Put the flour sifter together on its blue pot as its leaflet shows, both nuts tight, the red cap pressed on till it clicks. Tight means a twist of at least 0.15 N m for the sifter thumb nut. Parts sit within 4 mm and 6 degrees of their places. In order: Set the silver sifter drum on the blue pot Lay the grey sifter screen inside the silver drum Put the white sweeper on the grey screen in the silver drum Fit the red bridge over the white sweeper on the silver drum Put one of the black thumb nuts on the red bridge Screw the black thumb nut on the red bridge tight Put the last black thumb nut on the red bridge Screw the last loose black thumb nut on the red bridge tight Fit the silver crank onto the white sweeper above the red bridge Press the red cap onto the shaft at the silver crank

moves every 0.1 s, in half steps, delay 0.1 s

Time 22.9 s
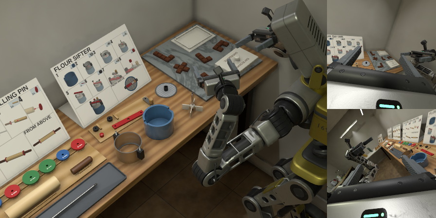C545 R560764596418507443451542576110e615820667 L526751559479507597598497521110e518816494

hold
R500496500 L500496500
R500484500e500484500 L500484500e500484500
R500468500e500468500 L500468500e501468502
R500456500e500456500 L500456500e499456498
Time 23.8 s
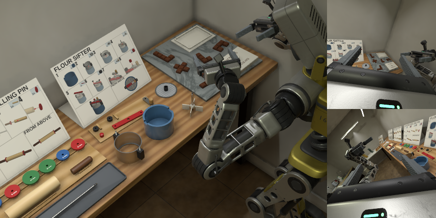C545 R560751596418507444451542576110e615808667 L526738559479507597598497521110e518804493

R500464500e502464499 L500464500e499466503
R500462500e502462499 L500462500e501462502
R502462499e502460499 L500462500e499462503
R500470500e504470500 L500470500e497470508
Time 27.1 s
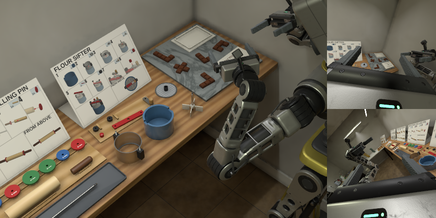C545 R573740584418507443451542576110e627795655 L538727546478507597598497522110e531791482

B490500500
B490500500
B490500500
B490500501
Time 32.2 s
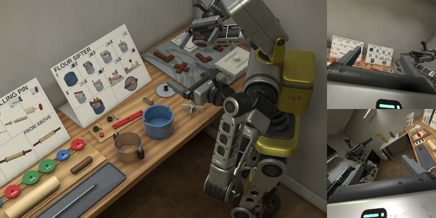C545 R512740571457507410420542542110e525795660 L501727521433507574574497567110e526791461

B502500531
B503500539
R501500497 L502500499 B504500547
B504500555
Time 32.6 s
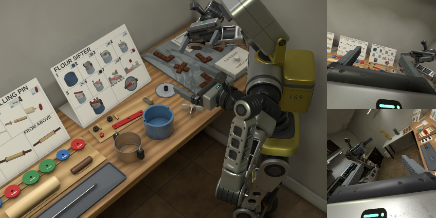C545 R512740565465507407416542535110e517795654 L505727513427507568568497573110e536791456

B504500562
L501500497 B504500567
B505500571
B505501575
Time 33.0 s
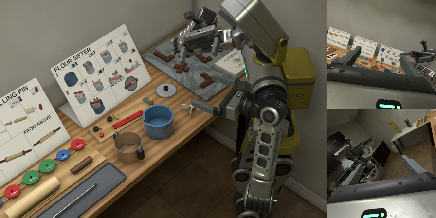C545 R514740551483507402411542518110e501795639 L516727499416507553553497585110e557791449

B505501578
B505500579
R502500499 B505500579
B505500578
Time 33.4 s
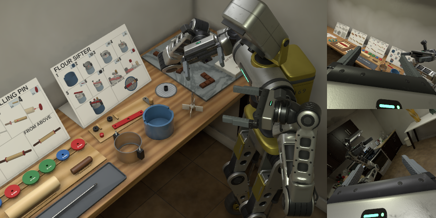C545 R519740533507507400409542497110e486795617 L534727484405507532531497595110e585791445

B505501576
R500500500 B505501573
B505500569
B504500564
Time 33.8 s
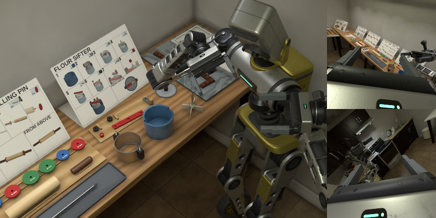C545 R529740518530507405413542476110e477795592 L554727474401507508508497600110e613791448

B503500558
B503500551
B503500542
B503500534
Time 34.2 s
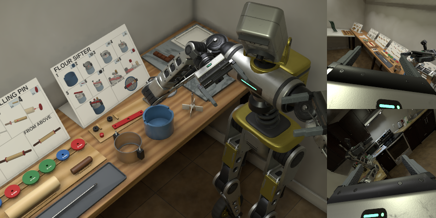C545 R538740509547507412419542460110e474795572 L572727470401507490490497599110e634791455

R498500501 L498500501 B502500525
L498500501 B501500516
R498500501 B501500507
L498500501 B506500501
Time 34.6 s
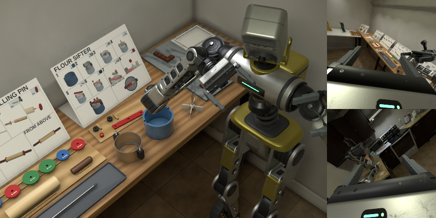C545 R542740505554507416422542454110e473795562 L579727469402507482482497598110e643791459

B517500499
B531500500
B544500501
B553500501
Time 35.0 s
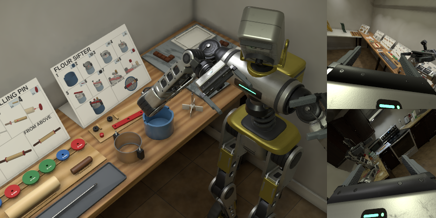C545 R538739501554507416422542453110e468795557 L575726465402507482482497598110e638791454

B558500500
B560500500
B559500500
B556500500
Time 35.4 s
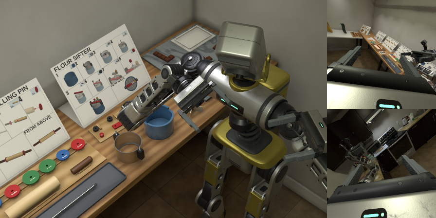C545 R519740483554507416422542453110e450795540 L556727447402507482482497598110e620791437

B549500500
B538500500
B526500500
B513500500
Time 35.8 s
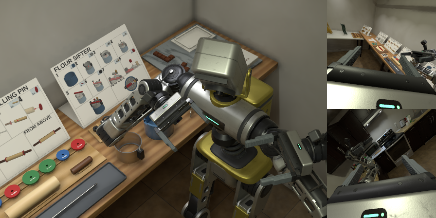C545 R503740467554507416422543454110e435795524 L540727431402507482482497598110e605791421

B503500499
B499500494
B499500486
B500500479
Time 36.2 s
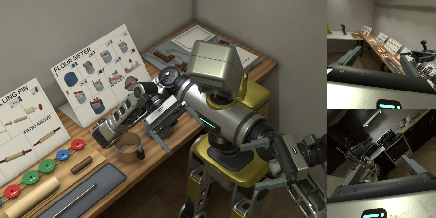C545 R501740465553507416422542454110e432795523 L538727429402507483482497598110e602791419

B500500473
L498500501 B501500467
R499500503 B501500460
B500500454
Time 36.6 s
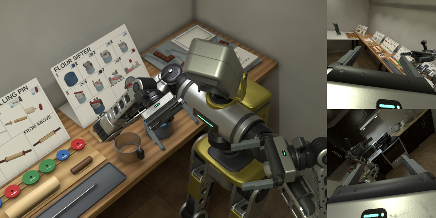C545 R496740469546507412418542460110e432795531 L529727429401507491490497599110e592791414

B500500449
B500500444
B500500439
L497500499 B500500435
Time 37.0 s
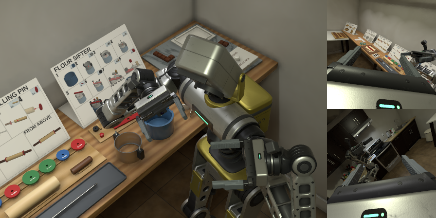C545 R485740477530507405413542476110e434796553 L511727433401507509508497600110e567791406

L498500501 B500500431
B500500427
B500500424
B500500422
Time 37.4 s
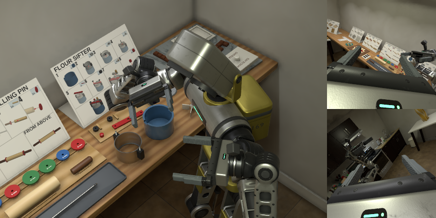C545 R476740489511507401410542493110e439796570 L492727440404507527527497596110e546791403

B500500420
B500500418
B500500417
B500500417
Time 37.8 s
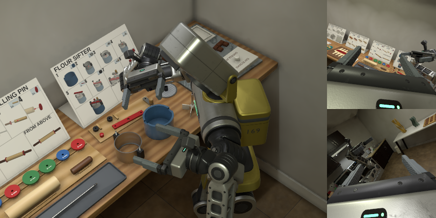C545 R467740505486507401411542515110e452796594 L471727454414507550550497587110e514791405

B500500418
B500500419
B500500420
B500500422
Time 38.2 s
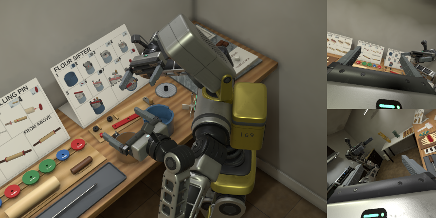C545 R463740524462507408417542537110e470796614 L454727474429507570570497571110e483791415

B500500424
B500500427
B500500431
B500500435
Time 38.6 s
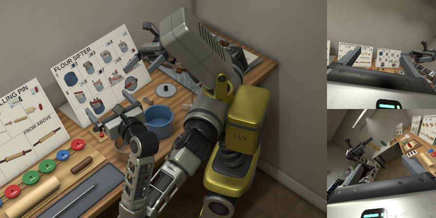C545 R464740545439507421430542558110e497796630 L442727498450507586586497550110e452791436

B500500439
B500500444
B500500450
B500500455
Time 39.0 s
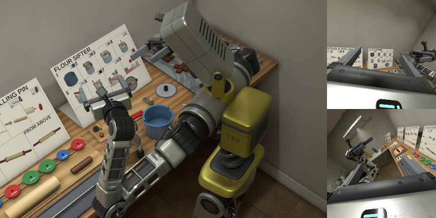C545 R467740557427507432440542568110e511796635 L437727514465507593593497535110e439791449

B500500461
B500500467
L501500497 B500500473
R499500498 B500500480
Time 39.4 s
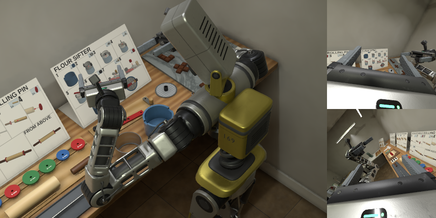C545 R470740565419507442449542575110e524796637 L436727527477507597597497524110e430791462

B500500487
L499500498 B500500493
hold
hold
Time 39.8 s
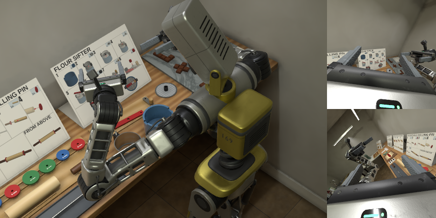C545 R472740568417507445453542577110e528796638 L436727531481507598598497519110e427791467

R501504502502500499460 L498504501498500501460
R501524517506498493460 L495528509491500500460
R503548534512496488460 L489558518483502497460
R503570549518496481472 L483586525476504496460
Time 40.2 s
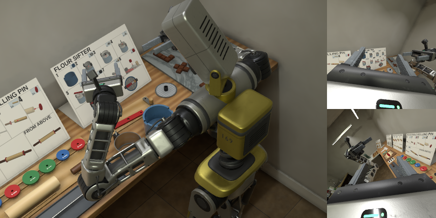C545 R472742570417510445453542578070e530796639 L436729532481510598598498519074e427793467

R505584559522494477500 L482604528469504495462
R507590563524492476500 L485610529466504494500
R507592563524494476500 L487610528467502495500
R505592564526494475500 L487610528467502495500e526540490
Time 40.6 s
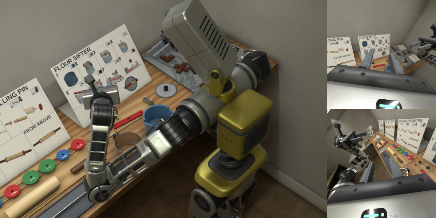C545 R473759582423531445456536582042e543802643 L432751538485531594599497517032e429803472

R506592566525494473500 L488610527467504495500e533530472
R508590565523494474500 L489610525465504496500e528524476
R508590565524494476500 L493610523465504496500
R509590566526494475500 L496610524467504495500
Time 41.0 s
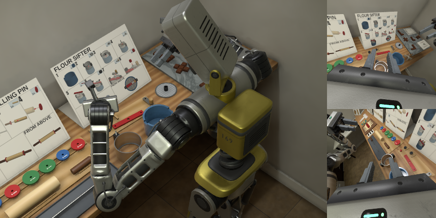C545 R475780596434555449458529586042e553804646 L429775544489554583599498515032e435811468

R509590566525494473500 L496610524467502495500
R509590566525494473500e514502502 L497608523466502498500
R509588566524494476500 L501608522466504498500
R509588566524494476500 L502608519466504498500
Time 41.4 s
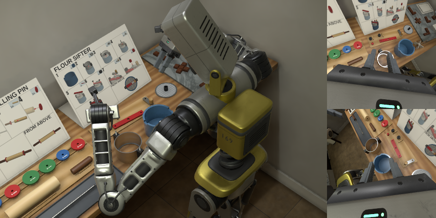C545 R476800611449575459459521589042e559804647 L428800550493574567599499512032e439814466

R509588566525494473500 L502608519466504498500e491496509
R509588566525494473500 L504606518468502497500e489506525
R509586566524494476500 L507602519468502497500e489514534
R510586566524494476500 L507588515472502497500e492516535
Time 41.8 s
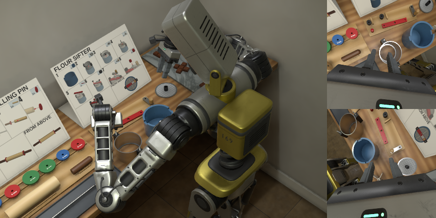C545 R478820626467590472457513589042e560804647 L429824554496589546600500509032e437813467

R510586566524494476500 L505566511479502498500e498516529
R510586564524494476500 L503542505487502500500e500514520
R509582562524494476500 L501522502494502501500
R508568551521496479500 L500508500
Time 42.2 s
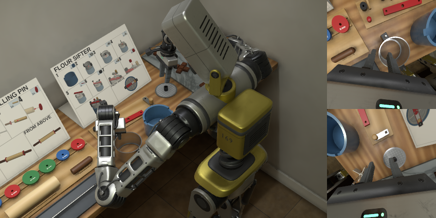C545 R480839641486598487454505589042e558804646 L430840556498595530600500508032e437817474

R504552538515496484500 L500502500
R504534522509498491500
R502518510506500495500
R500506504504500498500
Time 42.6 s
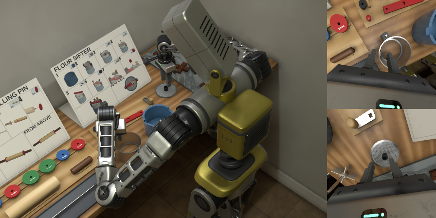C545 R482852649499600499452501588042e554805645 L430841556498596530600500507032e437817474

R498500501
hold
hold
L497524503
L493548510
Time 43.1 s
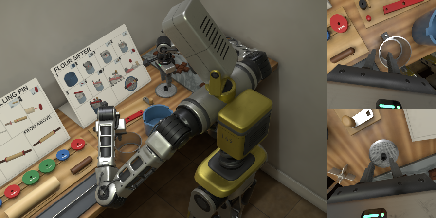C545 R482852650500600500452500588042e554805645 L430841556498595530600500507032e437817474

L493552510
L496544506499502498500
L498532501
L500520500
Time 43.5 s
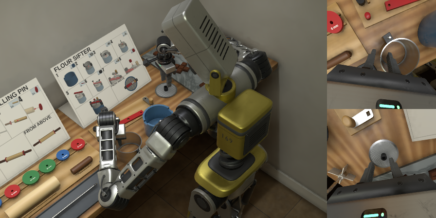C545 R482852650500600500452500588042e554805645 L429851558499596529600499507032e439820474

L500508500
hold
hold
L500500500500500500468
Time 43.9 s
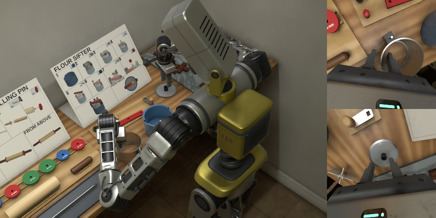C545 R482852650500600500452500588042e554805645 L429854558499596529600499506032e440820473

hold
hold
hold
hold
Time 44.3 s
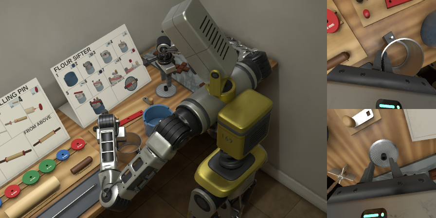C545 R482852650500600500452500588042e554805645 L429854558499596529600499507004e440820473

hold
L500490500500496500500
L500470500500488500500
L501450502500478500500
L506436504500468500500
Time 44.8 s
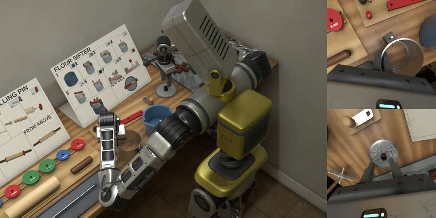C545 R482852650500600500452500588042e554805645 L429850558496596529599500513004e439820474

L513434509500464500500e475488531
L521436512500462500500e464474536
L528440513500462500500e463472544
L534446517499462498500e465474554
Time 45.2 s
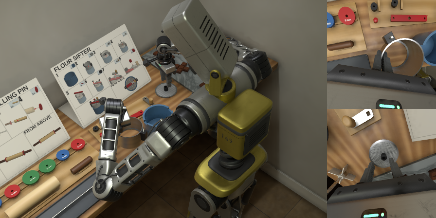C545 R482852650500600500452500588042e554805645 L433835560488596527592501540004e434817480

L541454521501462497500e469476563
L548460524502464499500e471474571
L554468526500464500500e469460576
L555474528499462498500e465438576
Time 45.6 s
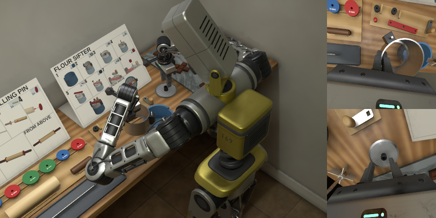C545 R482852650500600500452500588042e554805645 L444825566479595522574501567004e425808499

L556482527501462497500e471432575
L559488528501462497500e482436581
L559496528501462497500e494444582
L559502528502462499500e505456583
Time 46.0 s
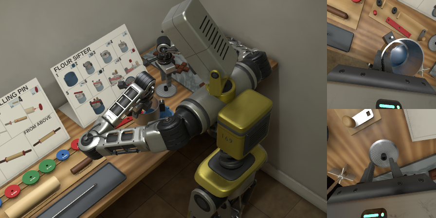C545 R482852650500600500452500588042e554805645 L457823572474596515552501585004e421794517

L558510526502462499500e515466581
L556518525501462497500e521470574
L545524521501466497500e520478557
L530528513502474499500e515482537
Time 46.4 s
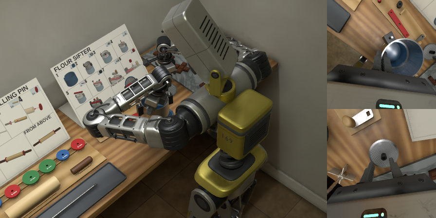C545 R482852650500600500452500588042e554805645 L468827577471596507526501596004e425788534

L516526506502482499500e506486517
L505518502e503490505
L501508502500498500500e498492501
L500502500e498492501
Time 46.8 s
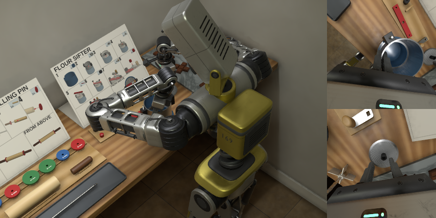C545 R482852650500600500452500588042e554805645 L470831578471596505518501598004e426786536

L502500499502500499500e499500498
Le498504496
hold
hold
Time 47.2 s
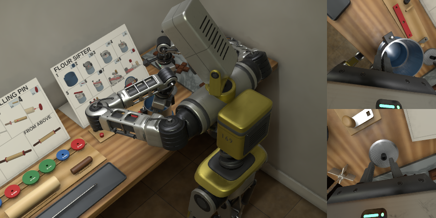C545 R482852650500600500452500588042e554805645 L470831578471596505518500598004e426785536

L498500501502498499500e497488497
L497502499e497482497
L499504498e497484499
L502506499e498484501
L500508500e497486499
